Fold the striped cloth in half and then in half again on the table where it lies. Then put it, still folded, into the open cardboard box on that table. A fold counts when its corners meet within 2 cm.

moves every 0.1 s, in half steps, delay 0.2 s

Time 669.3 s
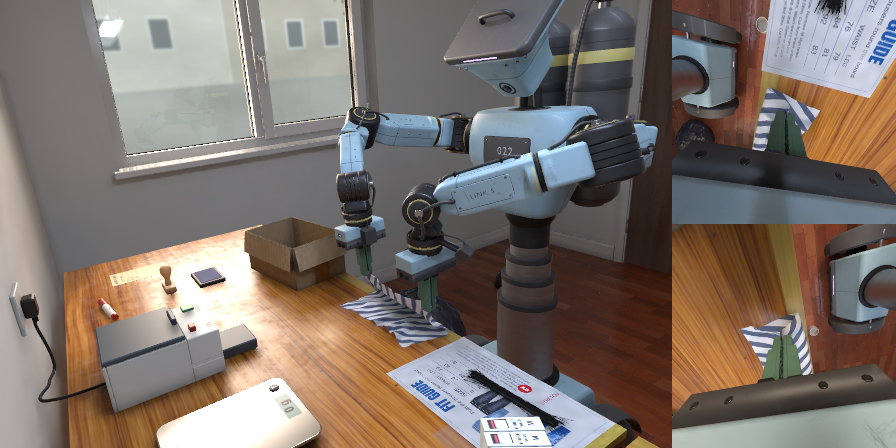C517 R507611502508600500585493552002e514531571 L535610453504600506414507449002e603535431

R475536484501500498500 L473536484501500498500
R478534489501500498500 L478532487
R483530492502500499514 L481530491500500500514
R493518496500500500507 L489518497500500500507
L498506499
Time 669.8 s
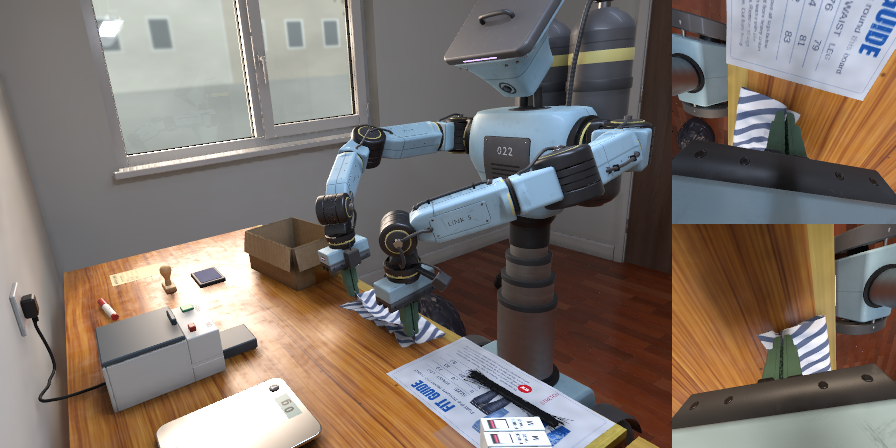C517 R499621497513599503585488551002e517542562 L526620448509599509415512448002e593545439

hold
R499500498501500502506 L499500498498500501506
R495500497499500502500 L495500497499500502500
R493500496497500505511 L493500498497500505508
R490500494495500505500 L492502494497500505500
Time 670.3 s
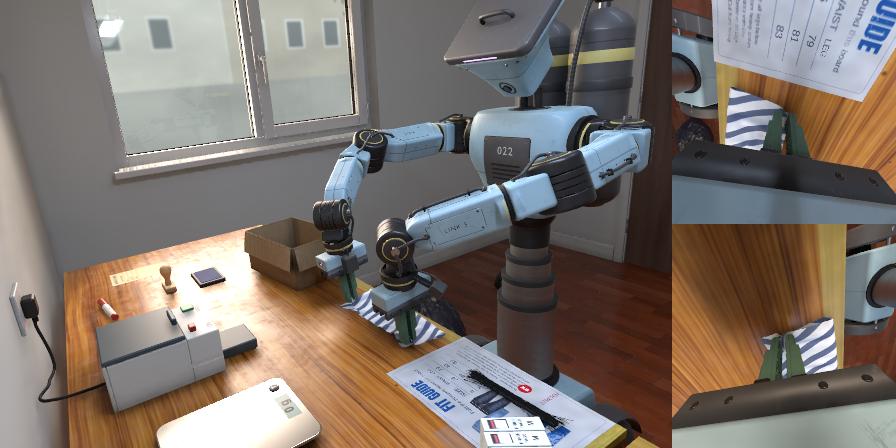C517 R498623497512599503585488551008e518544560 L525623448509599509415512448012e592547441

R490502492496500507504 L490502492497500505504
R483502490496500507500 L485502492496500507500
R478502487496500507503 L483502490494500508503
R475498484496500507500 L482498488494500508500
R477490483496500507504 L480490489496500509503
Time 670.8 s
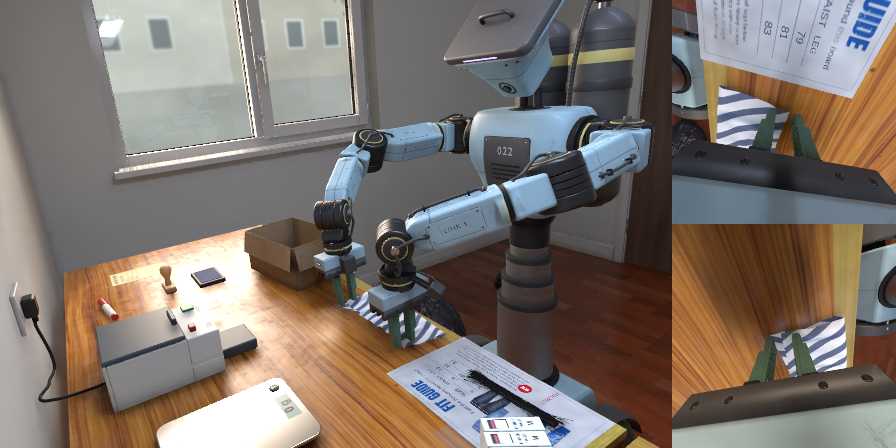C517 R495623495507600500585494552023e518544560 L522623446503600506415506448024e592547441

R480468489494500508500 L485468490496500509500
R487454491496500507500e494482508 L490454492496500507500e506466492
R493466498497500505500e497474505 L495466497
L498488499
hold
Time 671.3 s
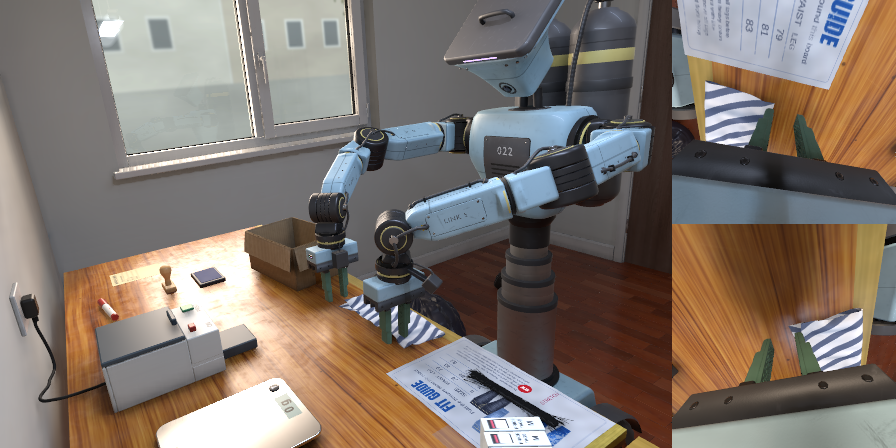C517 R489617491500600496585502552030e518542560 L517617443496600501415497448030e592543440

hold
R503500503502500499493 L530466504498506501511
R505500509502500501487 L559432505498512499522
R507498512502500501500 L573418501499514498500
R506500513502500501495 L573426503501514498508
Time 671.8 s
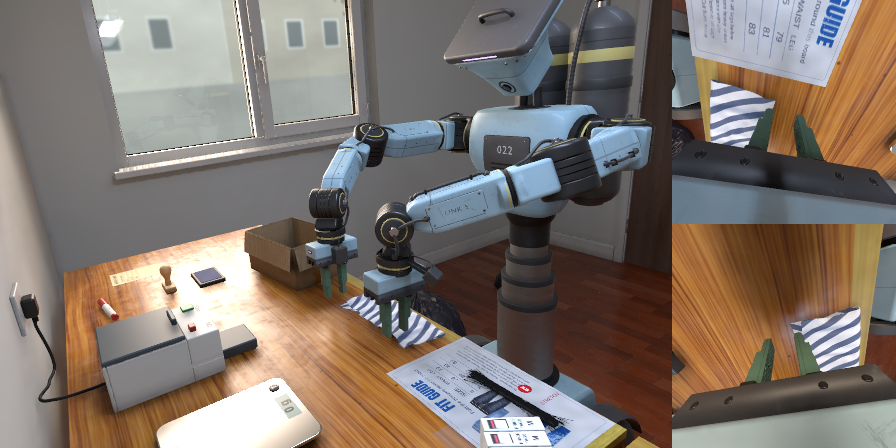C517 R489616492499600495585503552023e518540560 L520613443496600501414497450034e595540438

R506504513507500502500 L577438494501514498500
R509504516509500504497 L587450483499514498500e580466460
R511504518510500506500 L592462471499516498500e585472463
R510506520512502505500 L595470466499516496500
R509506518514502505500 L595474462501514496500
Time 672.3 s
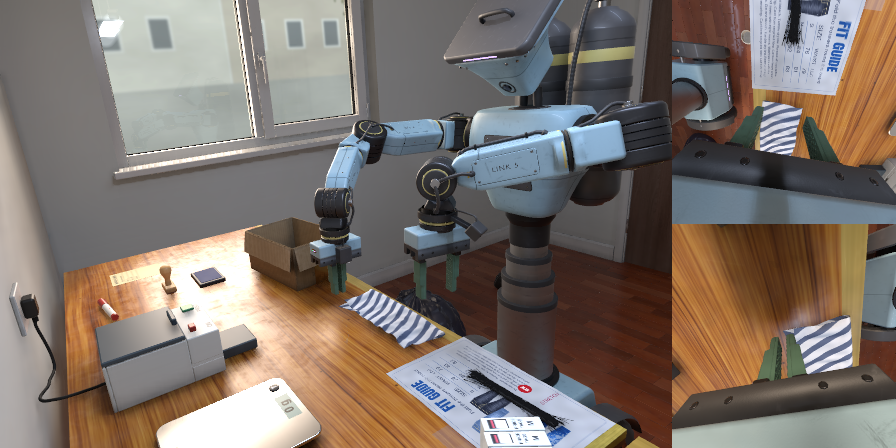C517 R491617495497600500585502552009e517538562 L541595442496600500408497462056e614527425

R511508518514500505491 L597478460501514498500
R508508514512500505500 L598480463499516498500
R506510513510500506500 L601484469499516496500
R504512507507500504500 L602488471499514496500
R501514502507500502500 L602490473499512498500
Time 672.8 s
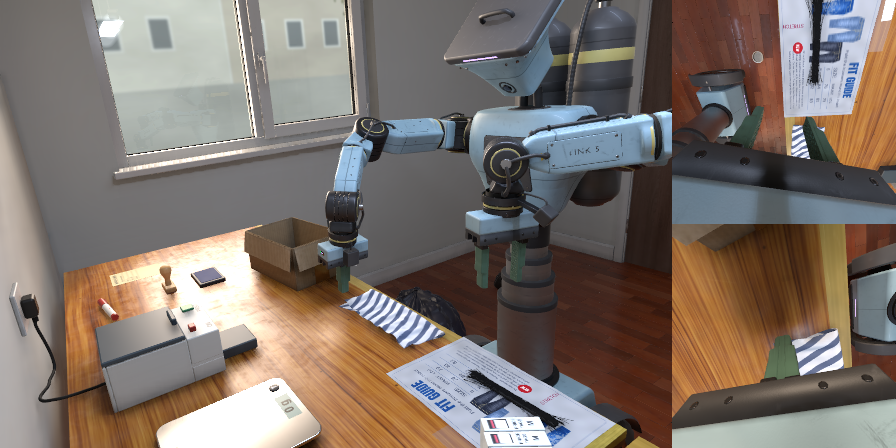C517 R493618500492599512586501552000e518536560 L566588432498600500403498476056e641526417

R500516500507500502500 L603494475499512498500
R500514500 L598496478499512498500
R500508500 L560498486501508498500
L519498495
L500500500499500498500
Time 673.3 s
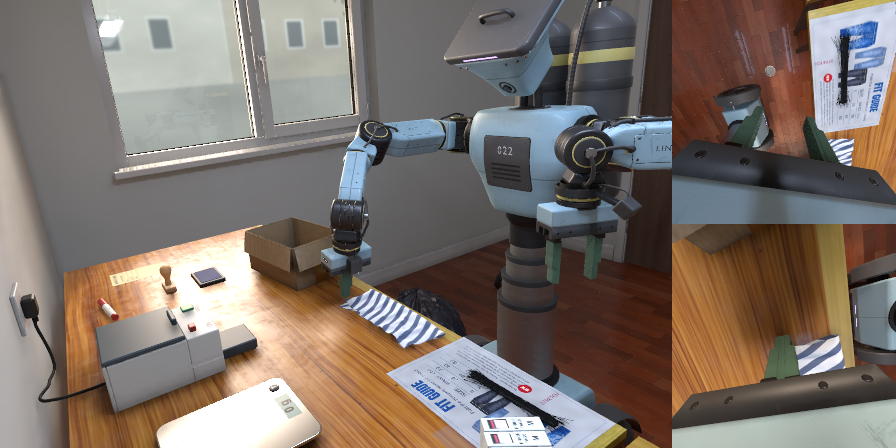C517 R494622501489598518586500552000e520538557 L594585425499600500401499488056e669533416

L500500500
R502496499502496499514
R510486499501478498511
R520474499498458494516
R525470500498448492500
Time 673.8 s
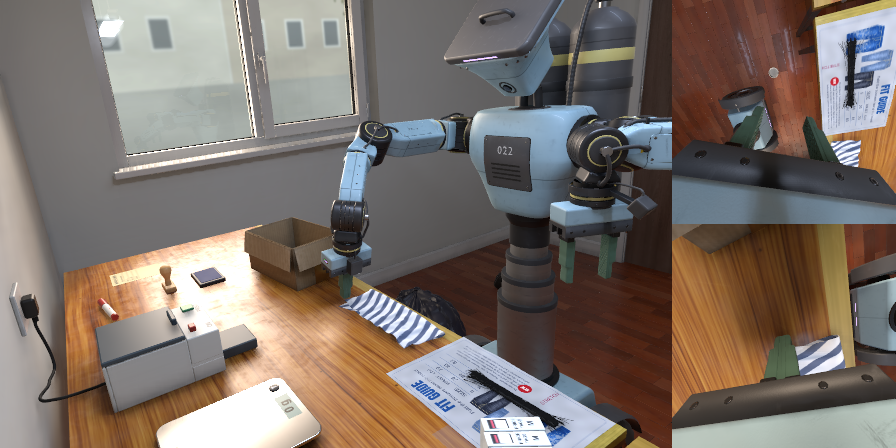C517 R494622501489598518585500553005e520539557 L597585424500600500401500489056e671534417

R527474499498446492512
R525486500498446492500
R525496500498446492504
R527500499498446492500e495490514
R527500499500448492505 Le502492501
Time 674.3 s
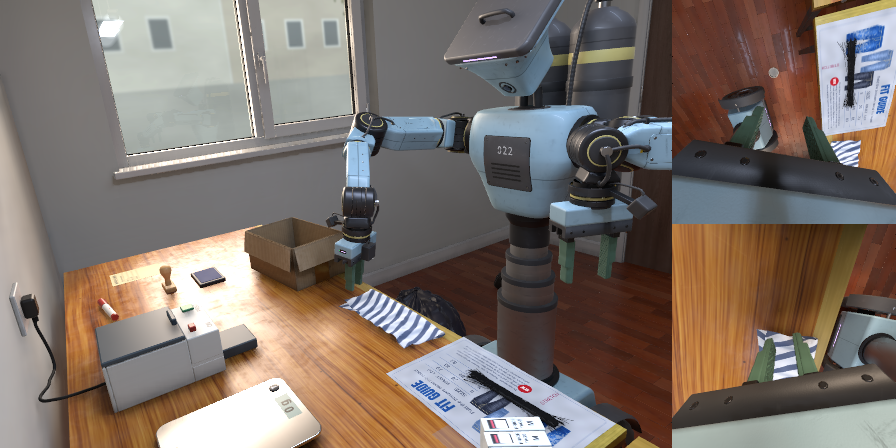C517 R500616501488599511552497585026e517533563 L597585424500600500401500489056e671534417

R527502501500448492500
R527502501498448492505
R529502499498446492500
R529502499500446492504
R527504499500448492500
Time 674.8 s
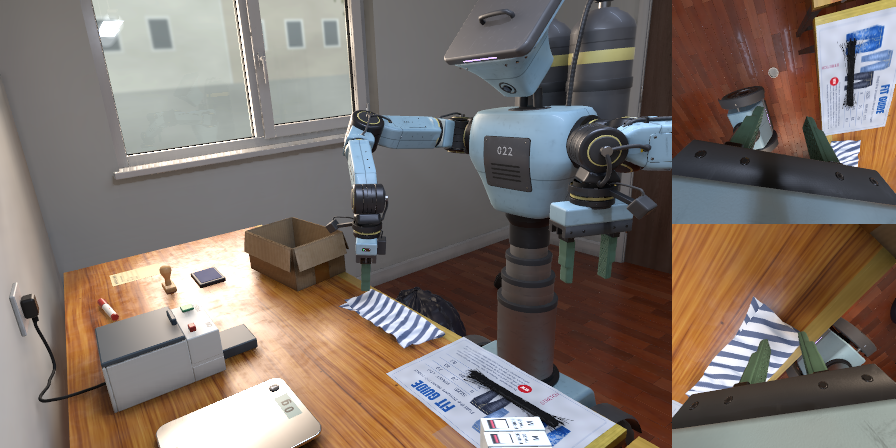C517 R508616501491600504503496600040e516532567 L597585424500600500401500489056e671533417

R525506500498450492500
R518514499498458492500
R510524499498468494500
R504528499499480496500
R498524499500490500504
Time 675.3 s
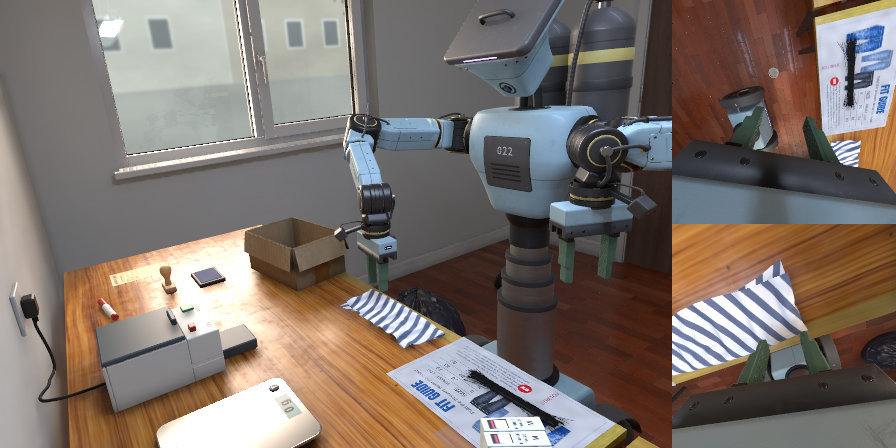C517 R515618500498600500457499590044e514534569 L597585424500600500401500489056e671533417

R498518499500496500500
R497514497
R495508495500498500497
R492504494
R494500491500496500500
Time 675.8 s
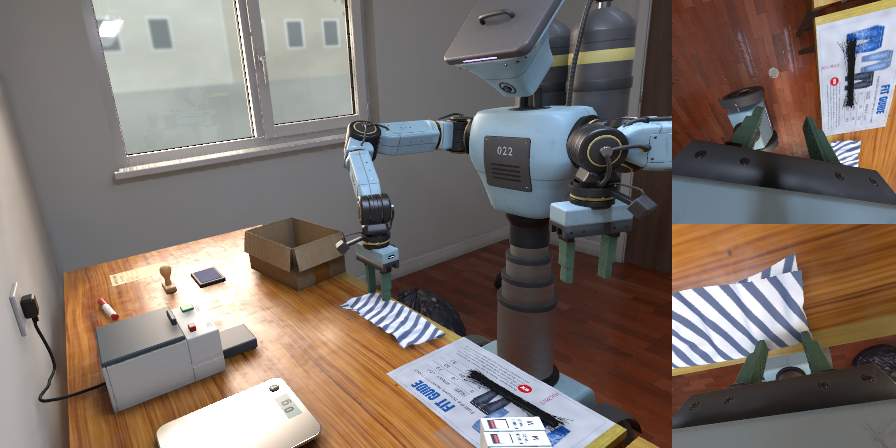C517 R515624500499600500448500585048e514539568 L597585424500600500401500489056e671533417

R494500491500496500500
R491498490500496500500
R489496490500496500500
R489490490
R488482493
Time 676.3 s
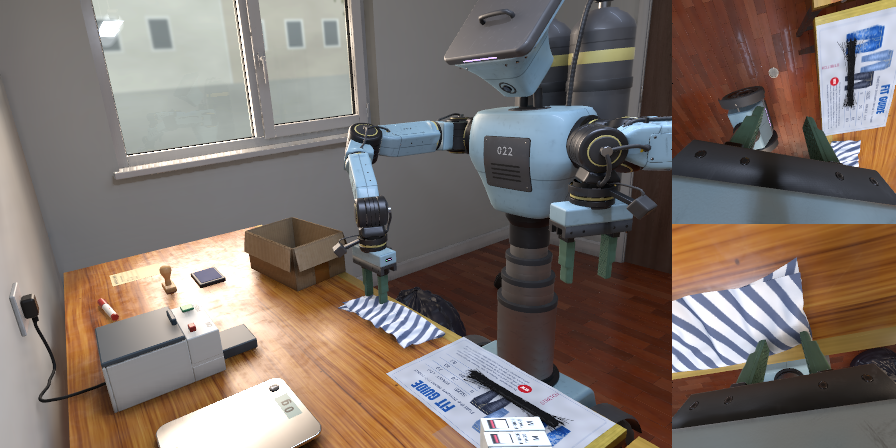C517 R512624498499600500445500583045e515540566 L597585424500600500401500489056e671533417

R483470492
R483464490
R490476492
hold
hold
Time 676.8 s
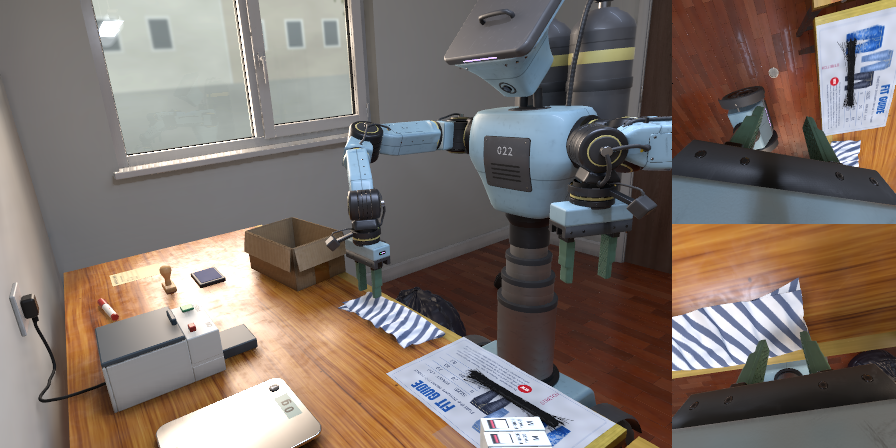C517 R509618495499600500444500583045e516538565 L597585424500600500401500489056e671533417

R500500500
R500500500500504500509
R499498502500522500500e501490498
R497498503502544499516
R495498503502552499500
R495500503502554499509
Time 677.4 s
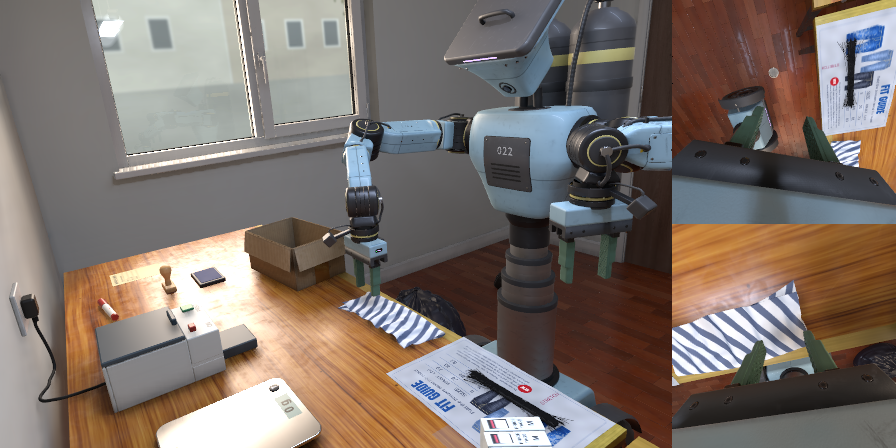C517 R508617495499600500454499589060e516537565 L597585424500600500401500489056e671533417

R493500504500554500500
R495500503500554500508
R495498505502554499500
R495498503502554499508
R495498503502554499500
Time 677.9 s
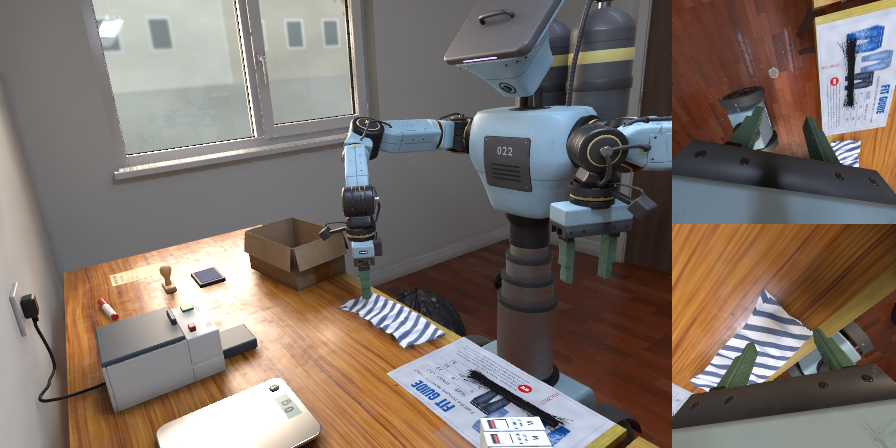C517 R506617496500600502504498600078e516536565 L597585424500600500401500489056e671533417

R495498503502554499509
R495498503500554500500e501490498
R495500503500554500507
R495506503502554499500
R495512503501552498505
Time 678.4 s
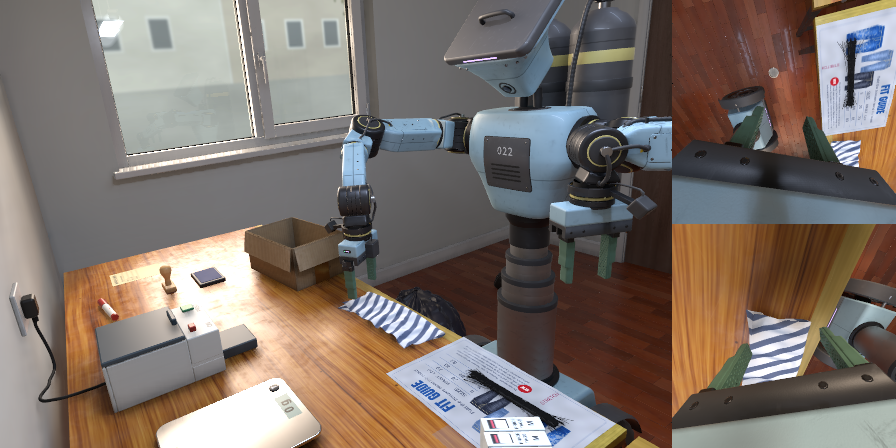C517 R505616497502600502554497584102e516534564 L597585424500600500401500489056e671533417

R495522505502548499500
R495528505500540500500
R499528502500524500500
R498524501
R500516500
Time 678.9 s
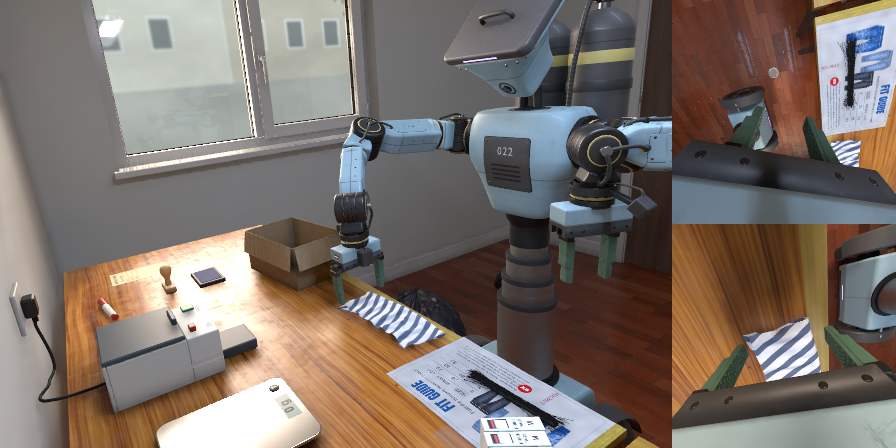C517 R504621498504600502584496554107e516536564 L597585424500600500401500489056e671533417

hold
hold
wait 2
R498506501500502500500
R496508501
R498506501
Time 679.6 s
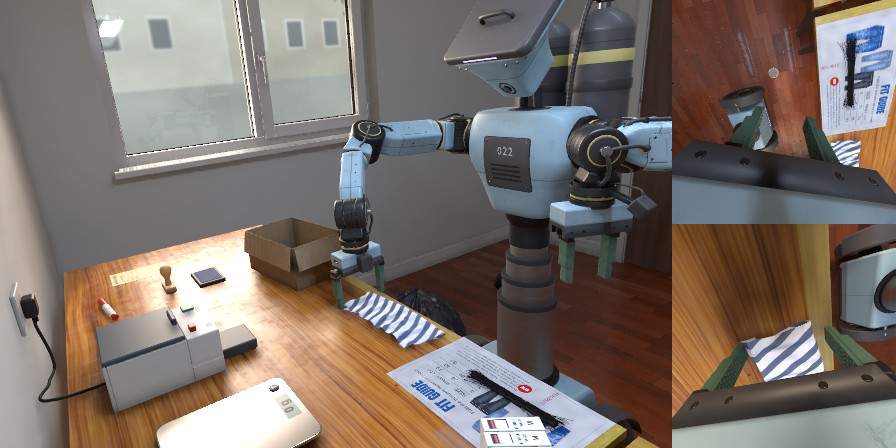C517 R504624498504600502585496552107e516538564 L597585424500600500401500489056e671533417

R499504498500500500496
R498504499
R498502499501500498496
R498502499
R498502499501500498496
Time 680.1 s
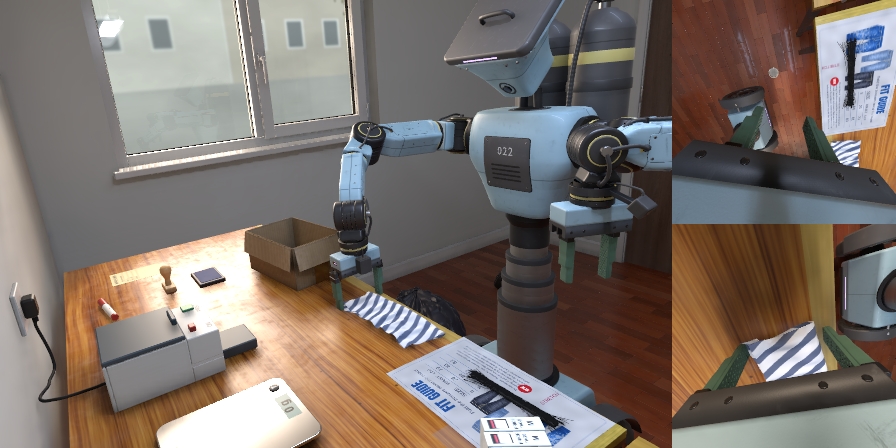C517 R503625498503600502586496552099e516539563 L597585424500600500401500489056e671533417

R497502497501500498500
R497504497501500498495
R498504499501500498500
R498502499501500498497
R495502497503500495500
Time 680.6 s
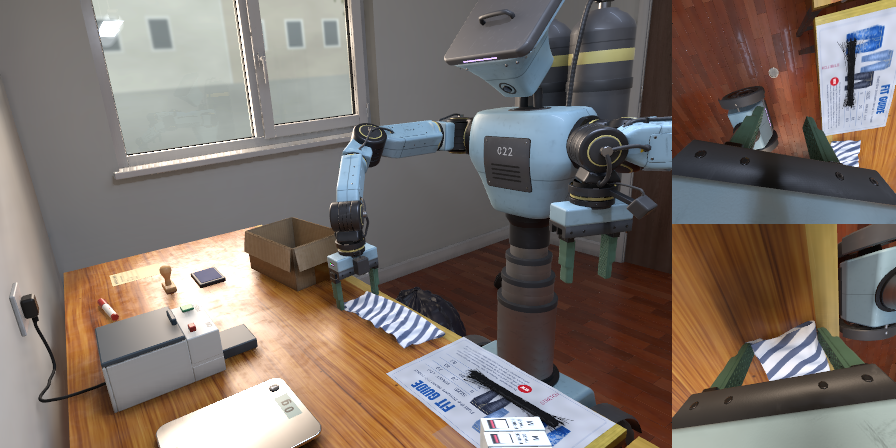C517 R502625497505600503585494552090e517540562 L597585424500600500401500489056e671533417

R495502497501500496496
R498504499501498498500
R498504501
hold
R500502500
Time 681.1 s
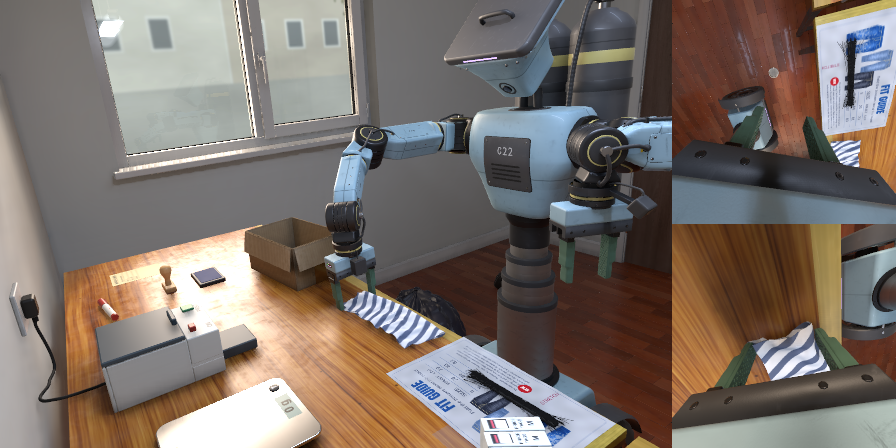C517 R501625497507600504585492552083e517542561 L597585424500600500401500489056e671533417

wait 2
R500500500503500495500
R502500499507502488500
R502498499510502485500
R500498500510500483504
R502498501508500485500
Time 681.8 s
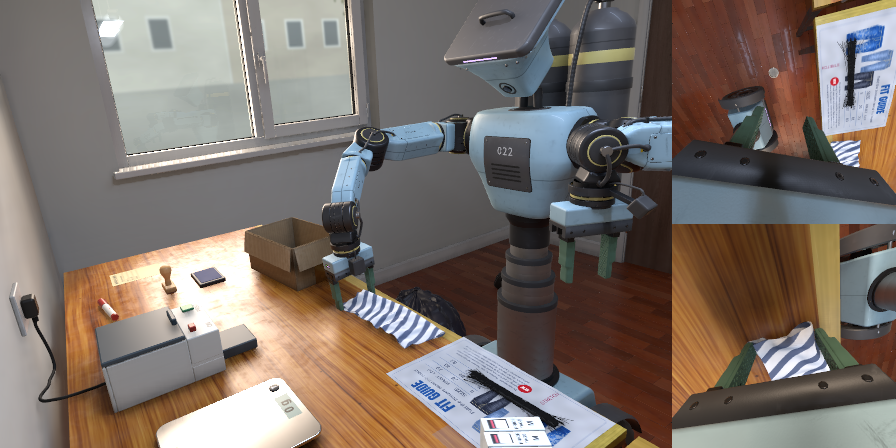C517 R501624497511599507585487551083e518543559 L597585424500600500401500489056e671533417

R504496501507500488500
R502486501504496493500
R504474501500492500494
R502472499495478503500
R501482498492462502493
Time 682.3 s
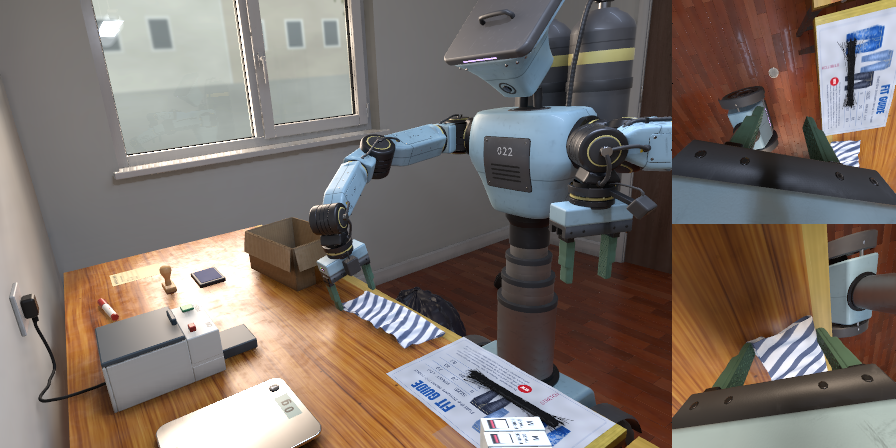C517 R501622497521597513582475551087e522547554 L597585424500600500401500489056e671533417

R501492498492454500500
R503494495492450502494
R503494495492448502500
R503494495492448502493
R503496497492448502500
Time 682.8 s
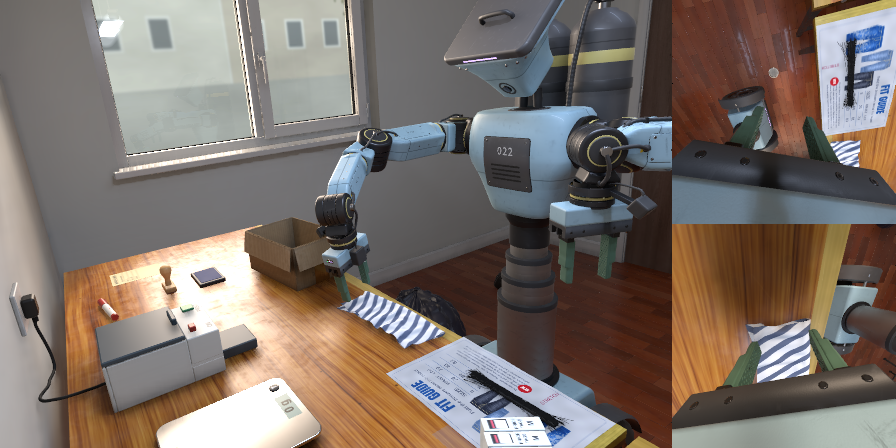C517 R502618496514598513560481577068e520542556 L597585424500600500401500489056e671533417

R503496497492448502494
R503496497492448500500
R503498495492450500494
R503500495490450503500e494490510
R503502495490448503495
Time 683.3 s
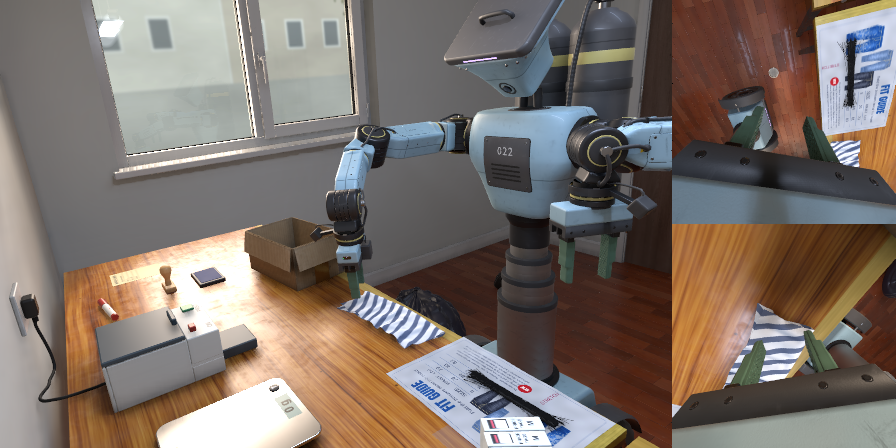C517 R502616495507599511515488598055e519541558 L597585424500600500401500489056e671533417

R503504497492448502500
R503506497492448502494
R503506495492450502500
R503506495492454502500
R501504498496470501500
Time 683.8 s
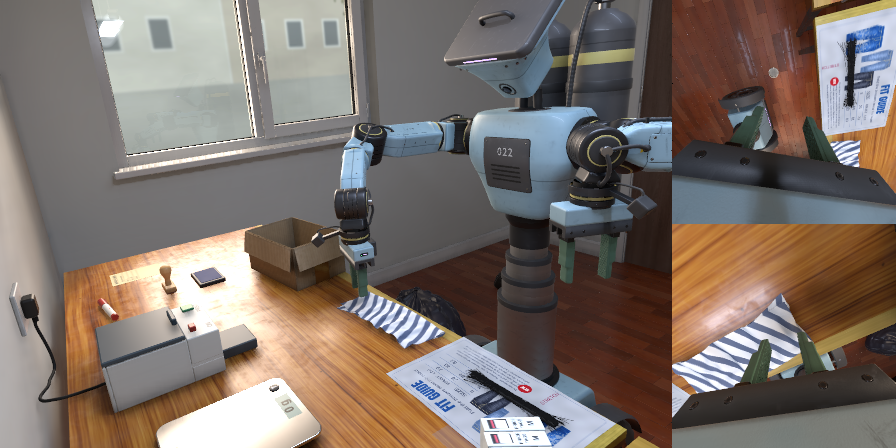C517 R503617494501600504466496594038e517539562 L597585424500600500401500489056e671533417

hold
hold
hold
R499512498499500498500
R498534494498498499500
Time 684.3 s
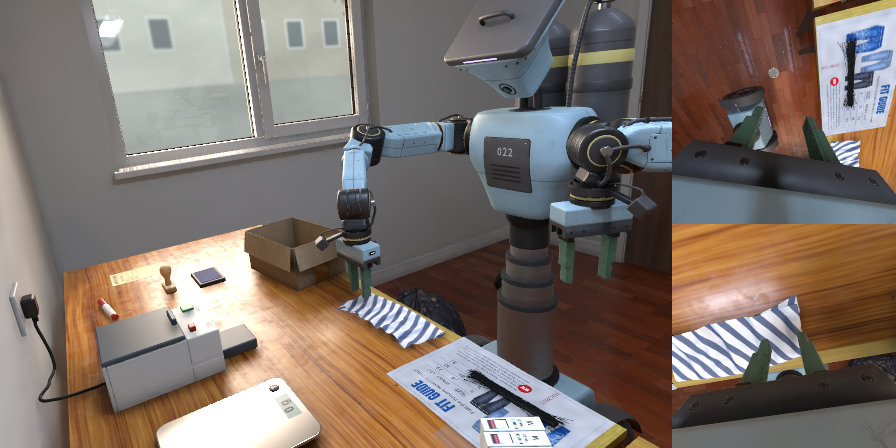C517 R504618493499600501446499584038e516540563 L597585424500600500401500489056e671533417

R498546494498496499500
R499540496
R500526500500500500500
R500518500
R501516502
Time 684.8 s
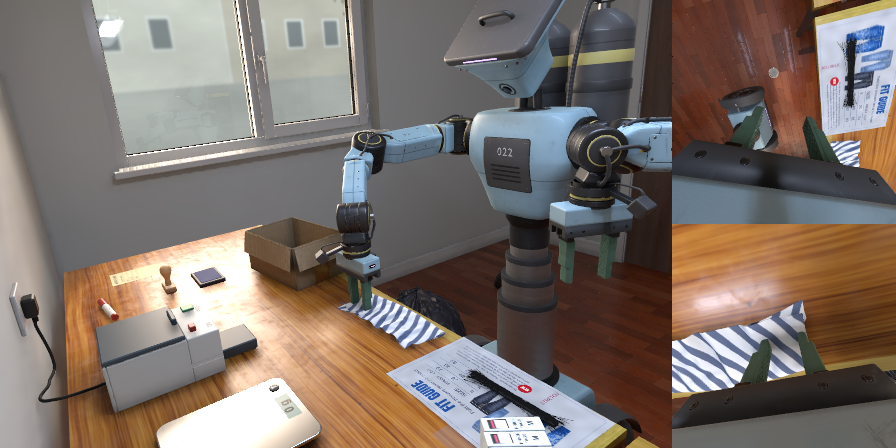C517 R503625492500600500445500583038e517545561 L597585424500600500401500489056e671533417

R501512502
R500510500499500498494
R502510499
R502508499499500498490
R503508497
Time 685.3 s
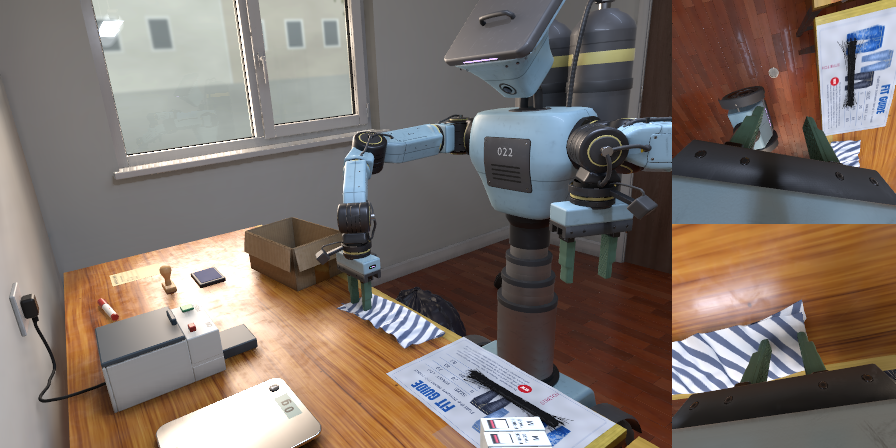C517 R503625492499600500445499583032e517545561 L597585424500600500401500489056e671533417

R505508497499500498493
R505508497
R505508497499500498494
hold
R505508497499500498495
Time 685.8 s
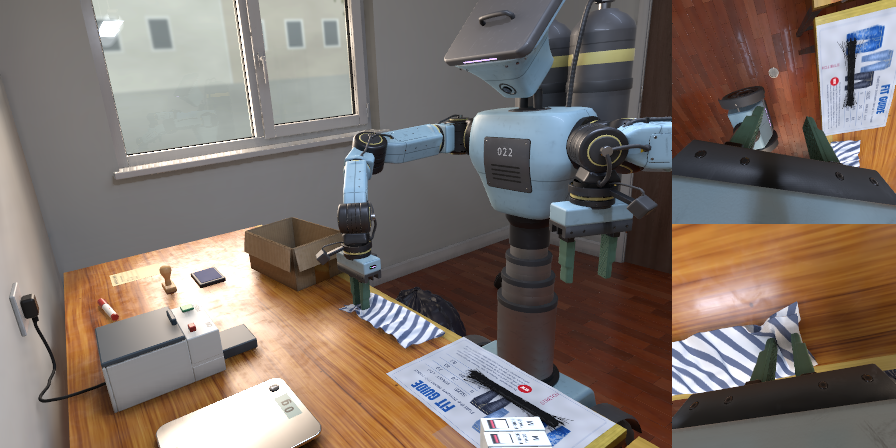C517 R503625492500600500445499584016e518545561 L597585424500600500401500489056e671533417

hold
R505508497499498498497
hold
R505510497
hold
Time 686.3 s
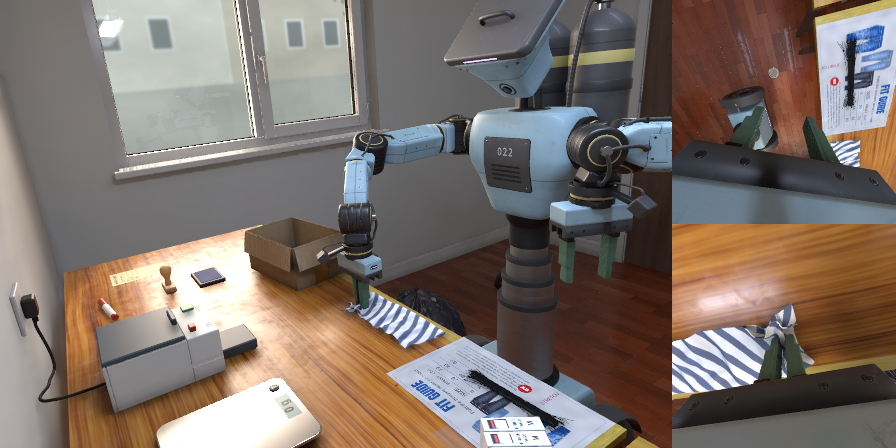C517 R504625491500600500445500583008e518546560 L597585424500600500401500489056e671533417

R505508497
hold
hold
R504508499
hold
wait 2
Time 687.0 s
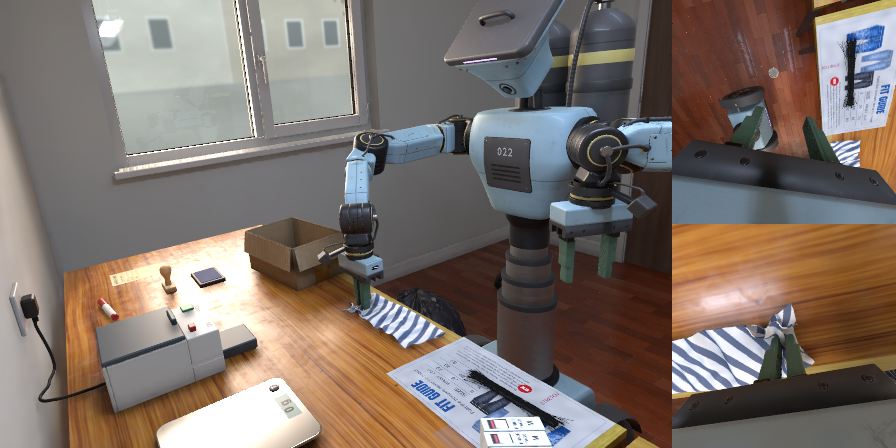C517 R505625490500600500444500583008e518546559 L597585424500600500401500489056e671533417

R502508499500500500497
R502508499500500500505
R501508502499500498515
R501508502499502498495
R499508504500502500491
R501508502500500500494
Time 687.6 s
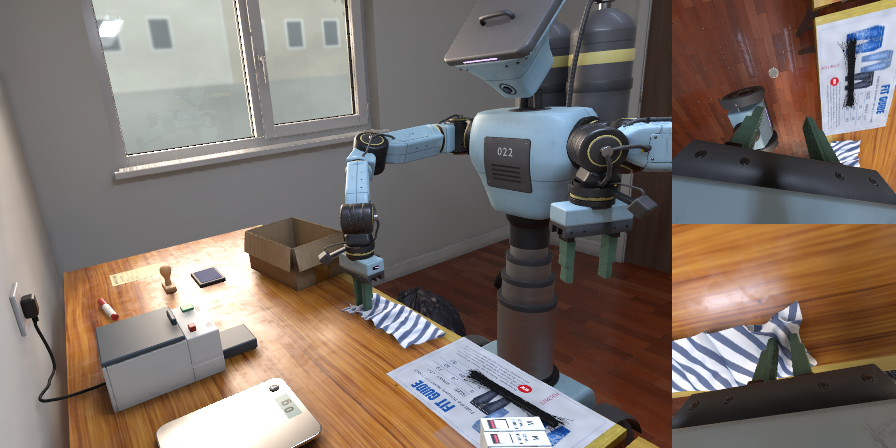C517 R505625490500600499444501583018e518546559 L597585424500600500401500489056e671533417

hold
hold
R500506500
hold
R502508499501500498495
hold
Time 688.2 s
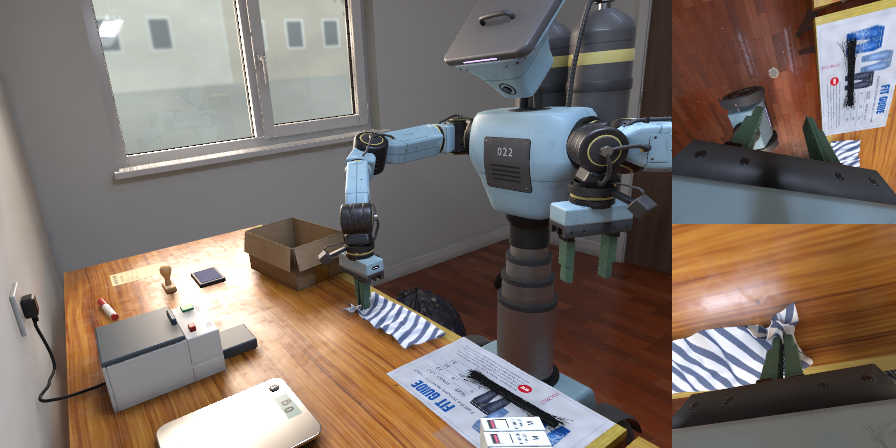C517 R505625490500600500445500583004e518546560 L597585424500600500401500489056e671533417

R502508499500500500500
hold
R502506499
hold
hold
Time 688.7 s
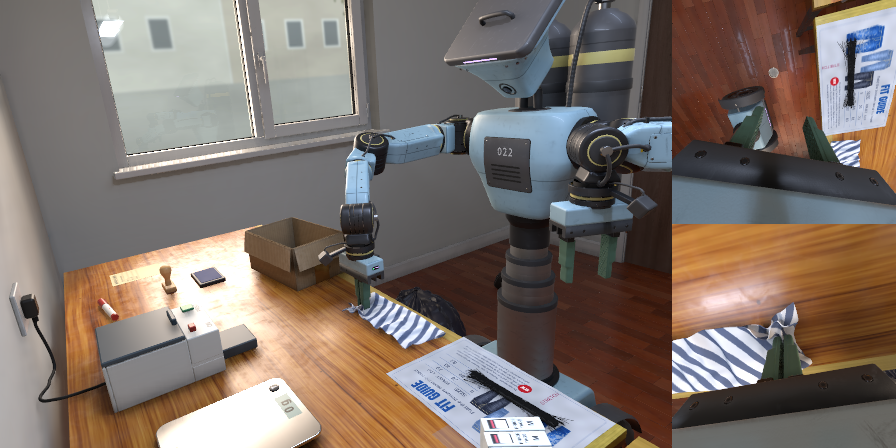C517 R505625490500600500445500583003e518546559 L597585424500600500401500489056e671533417

R504484493
R509466487
R513454478
R519452472
R524452467
R524456465
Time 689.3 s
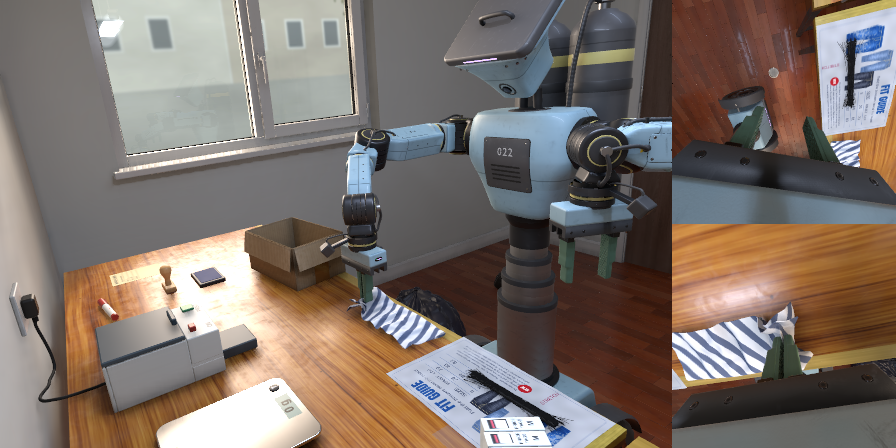C517 R507618486500600500445500583003e519543558 L597585424500600500401500489056e671533417

R515472477
R504490493
hold
hold
R515484477499500502500
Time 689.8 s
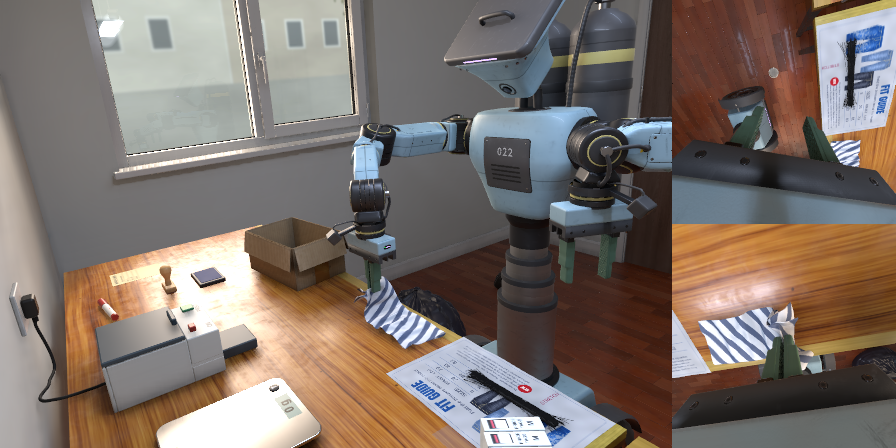C517 R511610480500600500445500583003e522539553 L597585424500600500401500489056e671533417

R529470455497500505500
R536482447496500507500
R534508449495500505500
R529532453495500505500
R526544458497500505500
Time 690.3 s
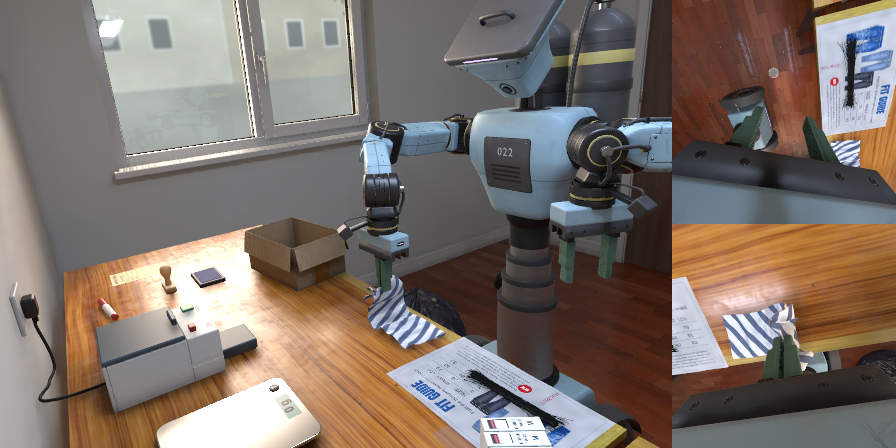C517 R517607471496600498444500583003e527538547 L597585424500600500401500489056e671533417

R522548467497500505500
R515544477
R508540485
R508536490498500501515
R505522495
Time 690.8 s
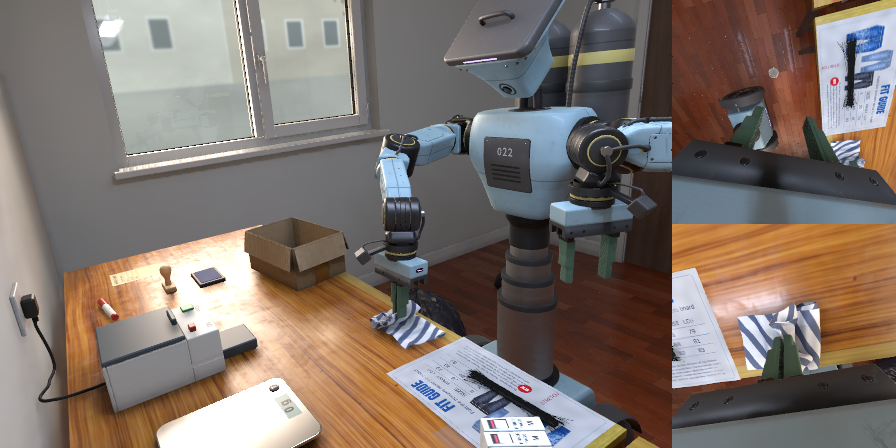C517 R523618462493600496445500583003e535545537 L597585424500600500401500489056e671533417

hold
hold
R500500500500500500516
R500492500
R502482499500500500514
